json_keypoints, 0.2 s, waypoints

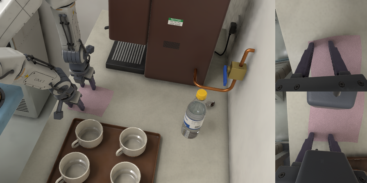R 480 380 16, 3 38 -92, 100 -10 0, 36. L 491 491 15, 3 31 -95, 100 -10 0, 36. Camera 787 -284 893, -8 67 -74, 98 19 6
{"right": {"points": [475.5, 334.9, 126.6, 451.7, 383.1, 15.7, 507.3, 377.6, 15.5]}, "left": {"points": [486.7, 454.2, 129.3, 518.6, 488.6, 15.4, 462.5, 494.0, 15.2]}}

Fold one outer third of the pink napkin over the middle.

{"right": {"points": [476.4, 334.9, 125.1, 452.5, 382.8, 14.1, 508.1, 377.4, 13.9]}, "left": {"points": [487.5, 454.3, 127.2, 519.4, 488.5, 13.2, 463.3, 493.9, 13.0]}}
